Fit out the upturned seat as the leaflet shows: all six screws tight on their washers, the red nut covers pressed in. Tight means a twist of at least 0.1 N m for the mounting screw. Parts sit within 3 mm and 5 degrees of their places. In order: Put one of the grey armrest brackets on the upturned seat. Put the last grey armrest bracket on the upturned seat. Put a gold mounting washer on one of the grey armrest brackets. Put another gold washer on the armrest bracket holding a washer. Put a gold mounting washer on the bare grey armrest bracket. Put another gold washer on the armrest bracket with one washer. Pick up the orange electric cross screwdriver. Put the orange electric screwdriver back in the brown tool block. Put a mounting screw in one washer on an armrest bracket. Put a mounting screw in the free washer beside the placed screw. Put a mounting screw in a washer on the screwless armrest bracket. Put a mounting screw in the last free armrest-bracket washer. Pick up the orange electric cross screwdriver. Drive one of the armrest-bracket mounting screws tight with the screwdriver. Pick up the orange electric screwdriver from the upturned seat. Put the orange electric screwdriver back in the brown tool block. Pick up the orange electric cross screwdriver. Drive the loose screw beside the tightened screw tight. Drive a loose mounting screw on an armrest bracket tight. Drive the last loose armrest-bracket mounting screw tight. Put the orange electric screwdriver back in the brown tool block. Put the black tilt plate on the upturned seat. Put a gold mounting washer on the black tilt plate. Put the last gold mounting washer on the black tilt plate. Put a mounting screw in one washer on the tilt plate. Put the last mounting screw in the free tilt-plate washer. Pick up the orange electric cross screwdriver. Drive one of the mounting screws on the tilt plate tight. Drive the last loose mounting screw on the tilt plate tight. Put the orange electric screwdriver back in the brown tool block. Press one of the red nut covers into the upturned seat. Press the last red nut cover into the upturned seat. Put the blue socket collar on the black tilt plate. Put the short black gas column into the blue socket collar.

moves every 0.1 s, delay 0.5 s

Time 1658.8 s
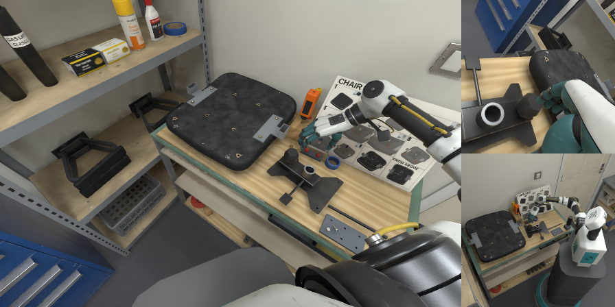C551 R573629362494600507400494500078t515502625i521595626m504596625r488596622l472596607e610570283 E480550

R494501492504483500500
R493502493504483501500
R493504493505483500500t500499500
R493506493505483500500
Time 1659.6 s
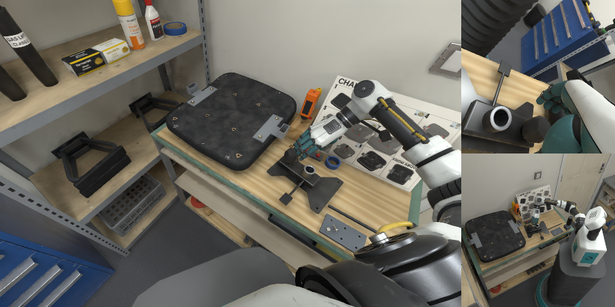C551 R568631357487598516413496452080t515499624i521594625m504595625r488596622l472596607e605580286 E480550

R496527499
R497521499
R498515499
R498508499
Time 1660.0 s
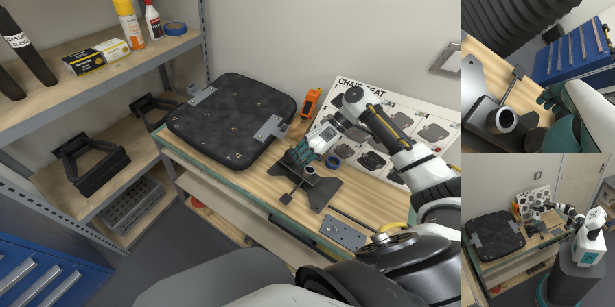C551 R565637355483597518425499434080t515499625i521595625m504595625r488596622l472596607e602587286 E480550

hold
hold
hold
hold
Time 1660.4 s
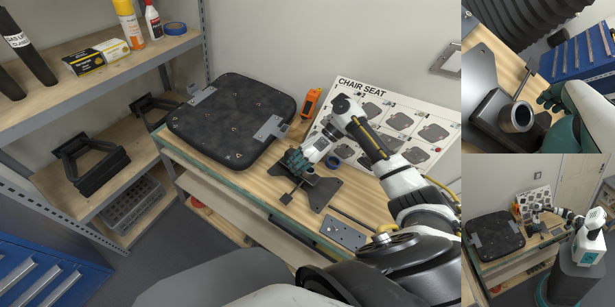C551 R564647355482597518428499431080t515499625i521595625m504595625r488596622l472596607e596596287 E480550

hold
hold
R500499500
hold
R499498500
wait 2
R499499499
